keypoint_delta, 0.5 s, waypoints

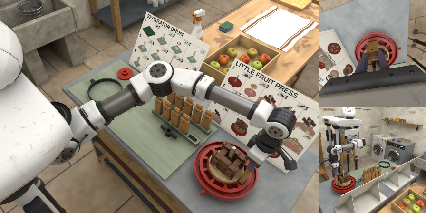R 323 741 397, -1 100 1, -73 0 -69, 29. Base. Camera 931, 1 75 66, 100 -2 0

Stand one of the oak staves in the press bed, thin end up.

R499509500480499478522499517 B500500500
